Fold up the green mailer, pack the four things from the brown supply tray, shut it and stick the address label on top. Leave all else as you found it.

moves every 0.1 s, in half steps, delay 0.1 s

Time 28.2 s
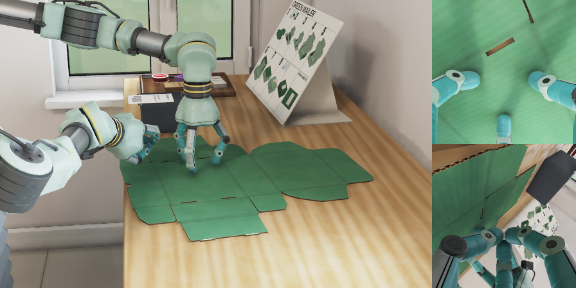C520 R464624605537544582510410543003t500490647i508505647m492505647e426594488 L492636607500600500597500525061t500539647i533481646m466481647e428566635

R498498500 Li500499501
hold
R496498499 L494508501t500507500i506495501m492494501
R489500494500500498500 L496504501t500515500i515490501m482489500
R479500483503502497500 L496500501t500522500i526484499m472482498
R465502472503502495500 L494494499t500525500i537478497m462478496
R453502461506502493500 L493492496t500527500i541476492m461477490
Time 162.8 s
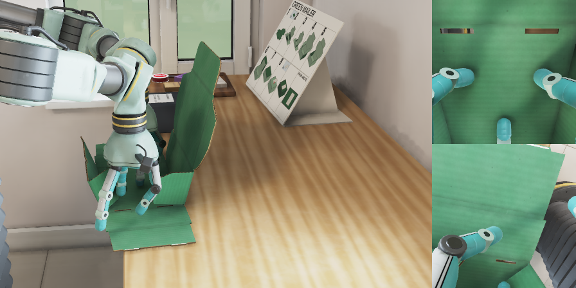C520 R464631538500600501401500512100t500490647i571541647m429541647e435551477 L460636592500600499574501567074t500545647i539477646m461478647e421574651

R504498491500502500500
R509498477500508500500
R517496459500514500500
R520496447500518500500 Lm501499501
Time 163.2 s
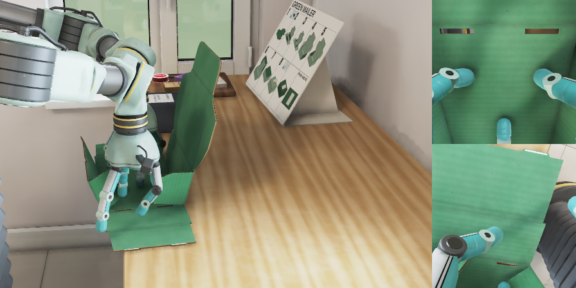C520 R465631536500600501401500514101t500490647i571541647m429541646e435551476 L460636592500600499574501567074t500545647i539477646m461477647e421574651

R518494436502524498500
R513496433505528497500
R505496431509530496500 Li497502501
R496498434511532496500
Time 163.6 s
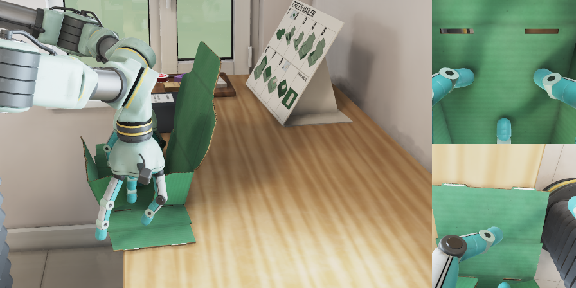C520 R468630525501600502404500528101t500490647i571541647m428542646e431551469 L460636592500600499574501567074t500545647i539477646m461478647e421574651

R488498442514532493500e453498434 Lt500501500
R480500451515530489500
R467502464518528485500 Lm500499501
R457508474518524483500 Lt500500499
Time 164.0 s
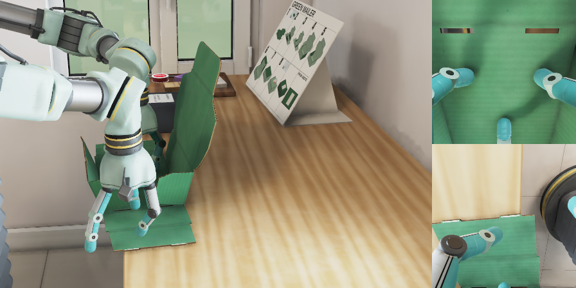C520 R466630516507599510410502544101t500490647i571541647m428542646e423551458 L460636592500600499574501567074t500545647i539478647m461478647e421574651

R452510483520524482500
R452512487521522480500
R454512488521524480500
R452512487521524478500 Lt500500501
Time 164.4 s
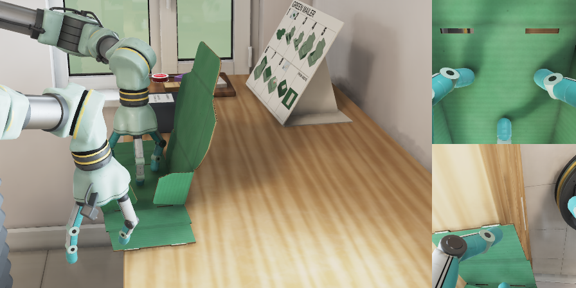C520 R459632512519596519418505557101t500490647i571541647m428542646e412553447 L460636592499600499574501567074t500545646i539478647m461478647e421574651

R452510487521524478500
R451510489521522478500 Lm500498500
R456512494521522478500
R462518498521520478500
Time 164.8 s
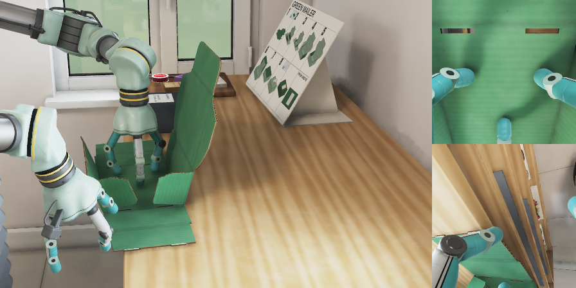C520 R452634510534590527427507568101t500490647i571541647m428542646e400557438 L460636592499600499574501567074t500545647i539478647m461478647e421574651

R464526504521520478500
R467528511520518476500
R468530515520518474500
R468532515520516474500
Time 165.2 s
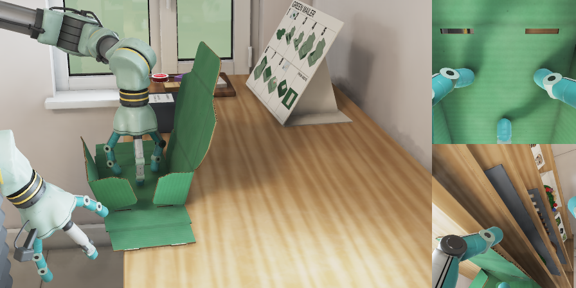C520 R446639511549581532437507577101t500490647i571541647m428542646e392561434 L460636592499600500574501567074t500545647i539478647m461478646e421574651

R468532514522516474500
R469532512522516474500 Lm501498501
R469530512522518474500 Li497501500
R473530512520518474500
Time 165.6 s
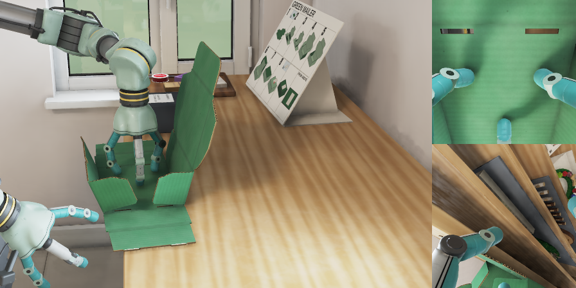C520 R442644513563569536445506584101t500490647i571541647m428542646e386569434 L460636592499600500574501567074t500545647i539478647m461478646e421574651

R478532516521518472500
R486536517521516472500
R498538520521514470500 Li497501501m501498501
R508540518519512469500
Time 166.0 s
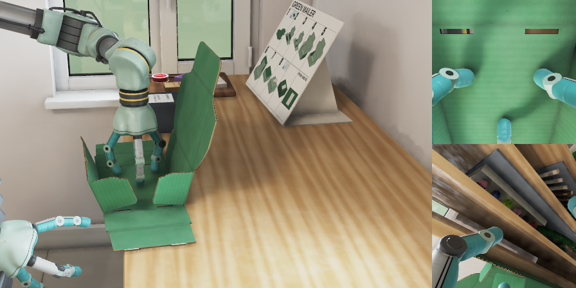C520 R439650515576554536455503589101t500490647i571541647m428542646e381579436 L460636592500600500574500567074t500545647i539477646m461477646e421574651

R516542520517510469500
R518544522517510469500
R519542525517510469500
R522536523515512470500
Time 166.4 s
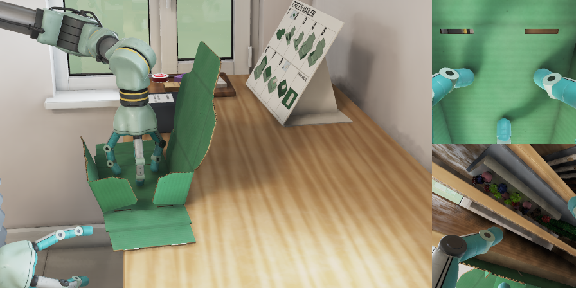C520 R442657518586536536461501592101t500490647i571541647m428542646e379592441 L460636592500600500574501567074t500545647i539477646m461477646e421574651

R526526520511510476500e499558549
R535514518508508483500
R541506517505506489500
R546502516504506493500 Lt500500499m501498501
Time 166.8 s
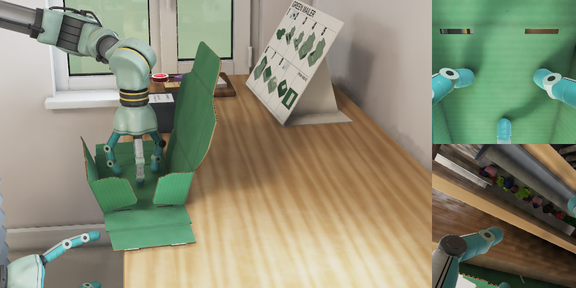C520 R447661522592521533466500594101t500490647i571541647m428542646e378603449 L460636592500600500574501567074t500545647i539477647m461477646e421574651

R540500513503504495500
R535498510501504496500 Li497502501
Lt500500501
R509498504 Lt500500501
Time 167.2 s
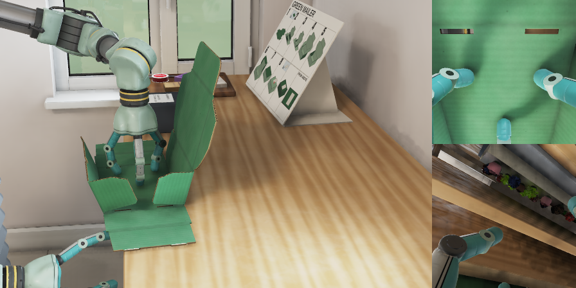C520 R453661523593518531468500595101t500490647i571541647m428542646e380606453 L460636592499600499574501567074t500545646i539477647m461477647e421574651

R502498502500500500500
hold
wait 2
R498492500
R498484498500498502500
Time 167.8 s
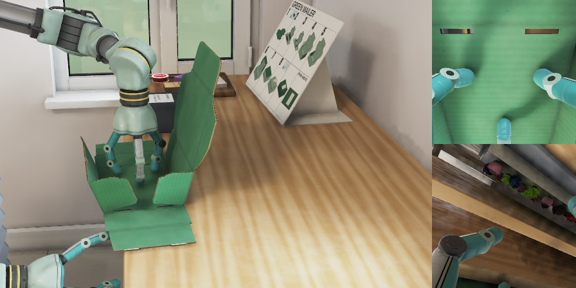C520 R454661524593517531468500595101t500490647i571541647m428542646e381607454 L460636592499600499574501567074t500545647i539477647m461477647e421574651

R499472496496492507500
R501464496495488511500
R502458498492484517500
R502458500491482521500m499500499
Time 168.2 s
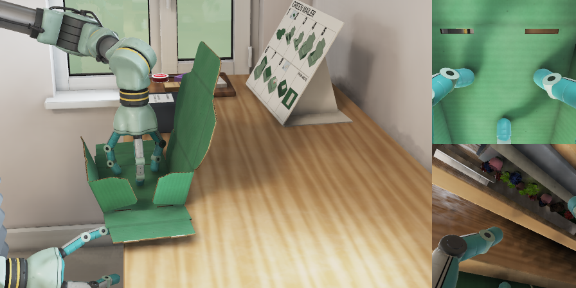C520 R454657523591522535464500593100t500490647i571541647m430542647e381603451 L460636592499600500574501567074t500545647i539477647m461477647e421574651

R503458505491482523500
R503460507490482525500 Lm501498501
R500462508492484527500 Lt500501499
R499464506494486529500e534434477
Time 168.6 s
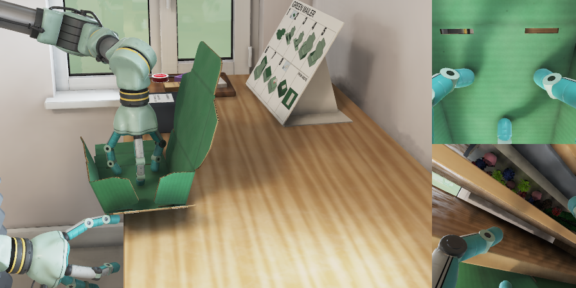C520 R454651523584535542455500589099t500490647i571541647m432542647e385593445 L460635592499600500574501568074t500545647i539478647m461478647e421574651

R494466507493490531500
R494466507495492532500 Lt500500501i498501500
R492470510495494532500 Lt500499501
R492472510497494534500 Lm502496501
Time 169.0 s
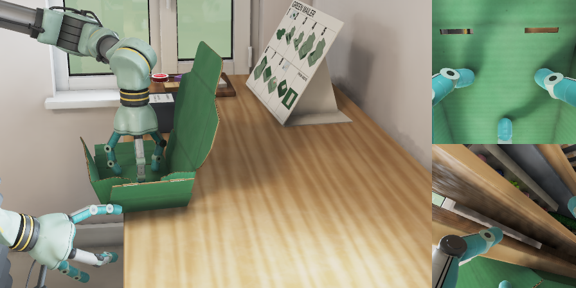C520 R453647524574550545450495587099t500490647i571541647m431541647e390582441 L460636592499600499574501568074t500546646i539478647m461479647e421574651

R489474512497496534500
R489474512497496534500
R487474513497498532500 Lm502496501
R488474516497500532500
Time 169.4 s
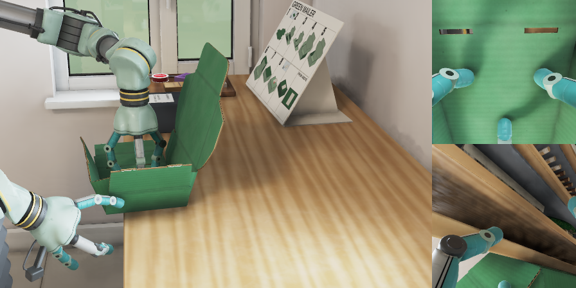C520 R451643526561564546450487586099t500490647i571541647m431541647e395574440 L460636592500600499574501568074t500545647i539477646m461478647e421574651

R486476515497502532500
R486476517497502534500 Li498502501m502495501
R485476519497502534500
R487476522497504534500
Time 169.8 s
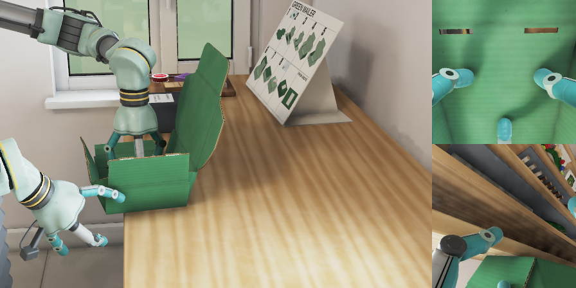C520 R449640528549575544454479586098t500490647i571541647m431539647e400568440 L460636592500600499574501568074t500545647i539477646m461478647e421574651

R489476522497506532500
R489476522497506532500
R489478522497506532500
R489478520497508530500
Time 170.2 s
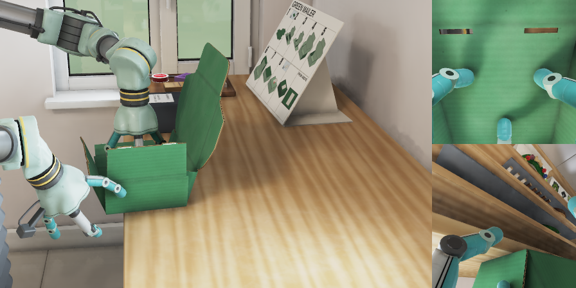C520 R446637531535584542462472588098t500490647i571541647m431539647e406562443 L460636592500600499574501568074t500545647i539477646m461478647e421574651

R492482519498506526500e536470522 Lt500499500
R495486515498506520500 Lt500499500
R498490510499502512500 Lt500499499m502495501
hold
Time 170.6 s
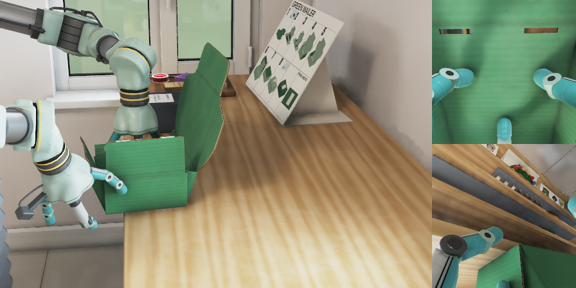C520 R445634533524588540469468589098t500490647i571541647m431539647e411557446 L460636592500600499574501568074t500545647i539477646m461478647e421574651

R501498504500500502500
Lt500501501i498503501m501494501
R500498502 Lt500501501
R500498502
R503498503 Lm501494500
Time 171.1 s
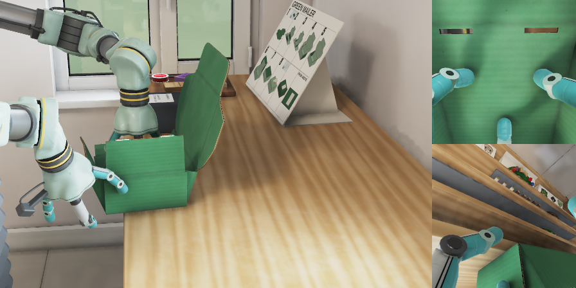C520 R445634533523589540470467590099t500490647i571541647m430539647e412556447 L460635592500600499574501568074t500545647i539477647m461478647e421574651

R509498504499498504500 L495518503
R519496506500496508500 L495520503
R529496508499496512500 Li499502501
R537494510499494514500
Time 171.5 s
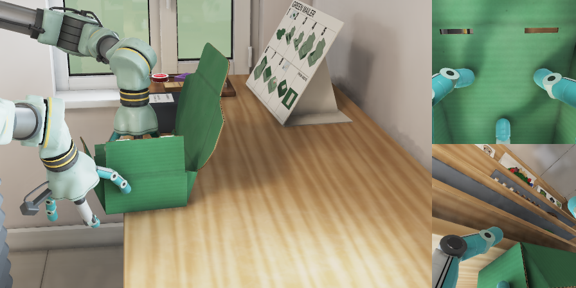C520 R446634534520589540470466589099t500490647i571541647m430539647e413556448 L460636592499600500574501568074t500545647i539478647m462476646e421574651

R541492511499494514500
R541492511500494516500
R543492511501494515500 Lm500497501
R541492511501494515500
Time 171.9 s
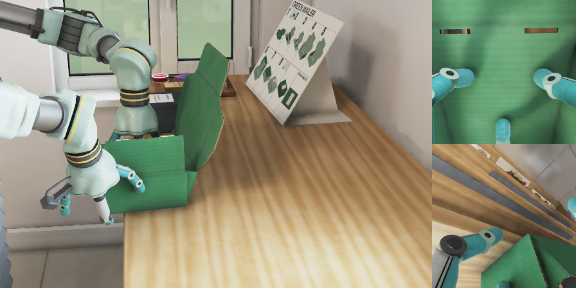C520 R453633535511591541471464588099t500490647i571541647m430539647e418553452 L460636592499600500574501568074t500545647i539477647m462476646e421574651

R541492511499494512500 Lt500500499
R539492511499494512500
R539494509499496512500 Lm500498501
R541496509501494513500
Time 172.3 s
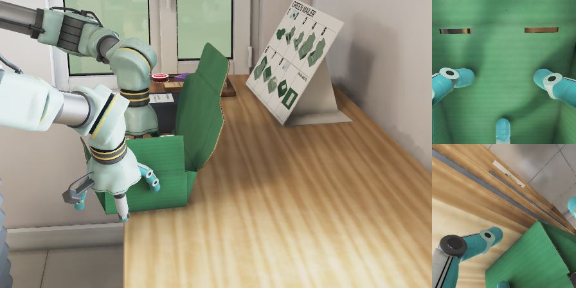C520 R460632536503591541471461587099t500490647i571541647m430539647e422552456 L460636592499600500574501568074t500545646i539478647m462476646e421574651

R541496511501496513500 Lt500500501
R542494513501496513500
R542494515499498512500
R542496515500498510500 Lm499498501
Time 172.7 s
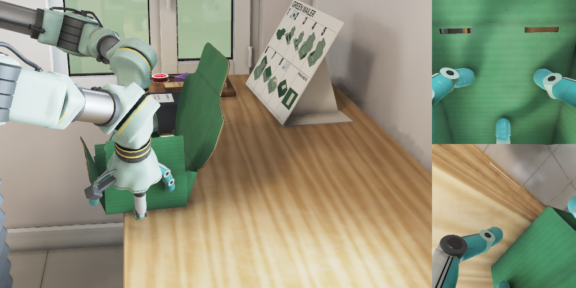C520 R466631538495591542472458586099t500490647i571541647m430539647e426552462 L460636592499600500574501568074t500545647i539478647m462477646e421574651

R540498515500502510500
R540500515500504510500
R537502516500506508500e525506544
R537504518499504506500 Lm498499502
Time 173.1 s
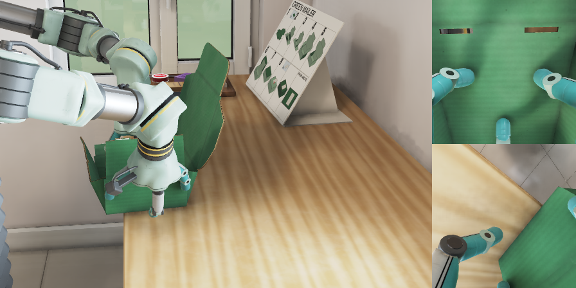C520 R473631540490590543476456587099t500490647i571541647m430540646e431554468 L460636592499600500574501567074t500545647i539478647m462477646e421574651

R537506516499502504500
R538508514497496505500
R536508514497490505500
R525504516496484507500 Li499501500
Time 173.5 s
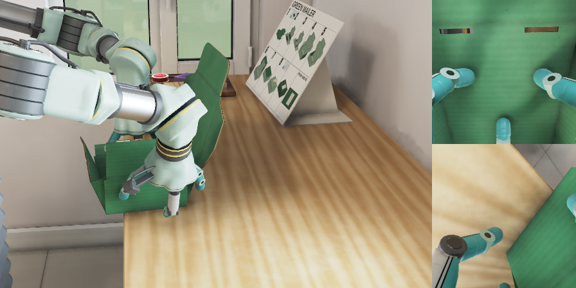C520 R479633542487590542477456587101t500490647i572539647m428542646e434555476 L460635592500600499574501567073t500545647i539478647m462477647e421574651

R513502517499480506500
R499500516499482506500 Lm497499501
R487498512500488502500 Lt500501500
R481498504498494502500
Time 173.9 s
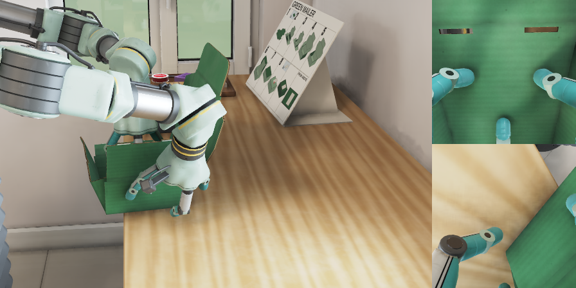C520 R482633544479590539469456584100t500490647i571539647m428542646e438558484 L460636592500600499574501567074t500545647i539478646m462477647e421574651

R475498501i501503499 Lm497500501
R476498499 Li499501501
R478498497i501503499
R484498499500500500500 Lm496500501
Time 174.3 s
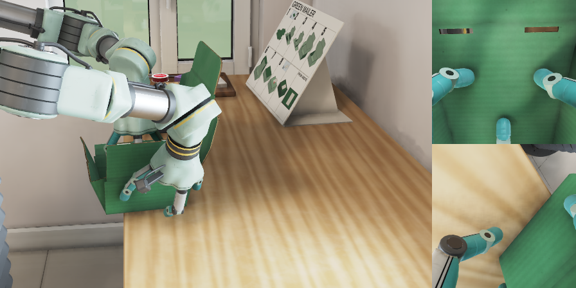C520 R478633544478590538468456584100t500490647i570538648m427542645e437557483 L460636592500600499574501567074t500545647i539478646m462477647e421574651

Rm502500501
R494498501
hold
Rm502499501
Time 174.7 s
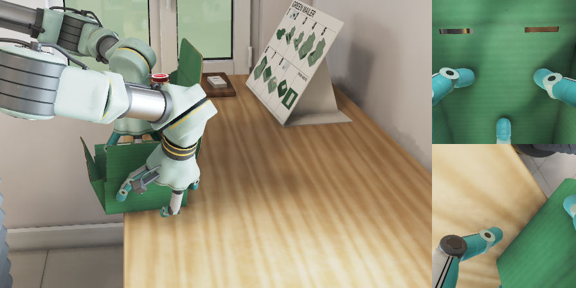C520 R477633544478590539467456584100t500490647i570538648m427542645e437557481 L460636592500600499574501567074t500545647i539478646m462477647e421574651

Li499501502m496500501
hold
R496500501500504500500
R496500501500508500500
R494500499500514498500 Li500500501m496500501
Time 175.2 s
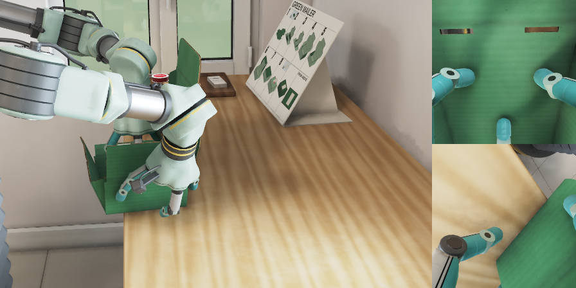C520 R477633543478590539468456584100t500490647i570538648m427542645e436557481 L460636592499600499574501567074t500545647i539478647m461477647e421574651

R495498497498520498500
R496496491498524498500e491486476
R496494489498524498500 Lm495500501
R492494488499520496500
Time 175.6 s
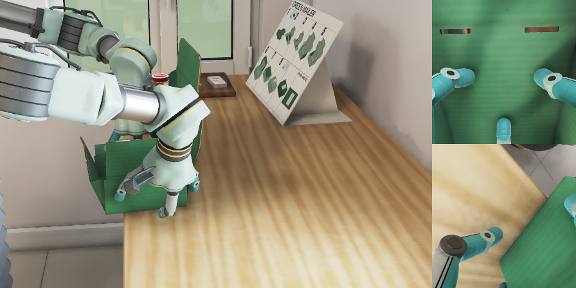C520 R476633543482590540475456586099t500490647i571537647m428541646e435556477 L460636592499600499574501567074t500545647i539478647m461477646e421574651

R487492487497516495500
R480490489497508493500 Lt500499500
R471490494498502491500 Li500499501
R466488499500496490500 Li501499501
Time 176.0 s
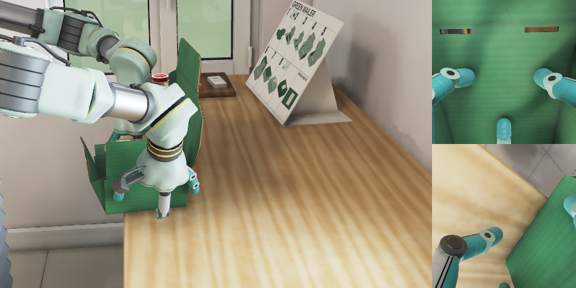C520 R475632540489591541482458589099t500490647i570538648m429541646e433553472 L460636592499600499574501567074t500545647i539478647m461477646e421574651

R463488500500494490500
R464488498498496489500
R464490496496498489500i502502499
R464488494497498487500i501502499
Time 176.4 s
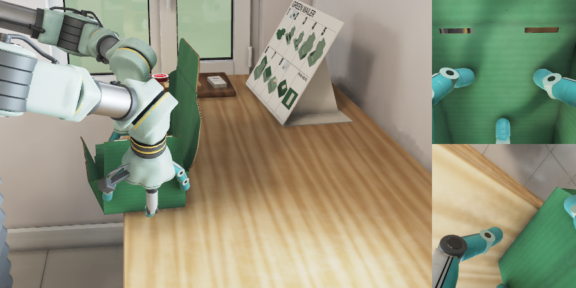C520 R470631539493591540478459589100t500490647i570539647m425538645e430551467 L460636592499600499574501567074t500544646i540478647m462476646e421574651

R462488494497498485500 Lt500502500m493503501
R462488496497498485500 Li498500501m494504501
R462490498497498485500e484484478 Li497500501
R465488500498500483500 Lt500505501i496500500m495506501
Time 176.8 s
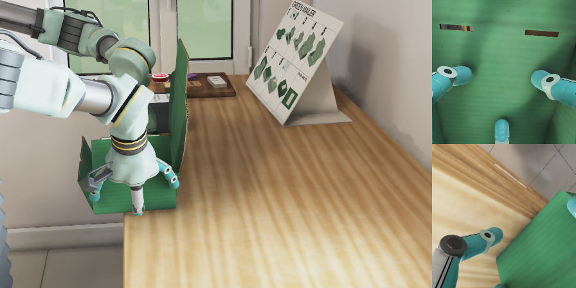C520 R465630538500593538476463590102t500490647i571541646m424537645e427549462 L459635592500600499575501566075t500542646i542477647m461474646e421574651

R469488501498502483500 Li494500500
R474488507498506483500 Lt500506502i493501500m496507502
R479488510498510483500 Lt500507502i492501500m496508502
R483486511498512483500 Lt500501500i495501499m501505500
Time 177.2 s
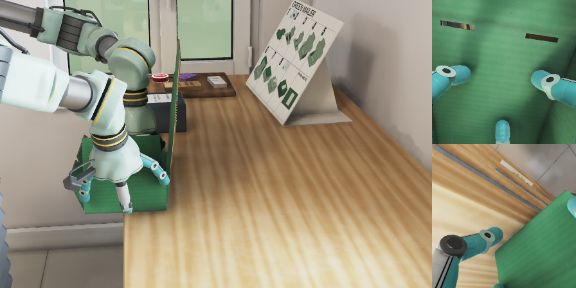C520 R460628537509593536476467591102t500490647i571541646m423535645e425546459 L459635592500600499575501566077t500542646i544476647m459475646e421573651

R485486513498512481500 Lt500495499i491504499m507507499
R489486512498512481500 Lt500489498i488507498m513508497
R493486513498512481500 Lt500488498i484509498m517510497
R499486512498510483500e507498508 Lt500494499i486508498m513508498
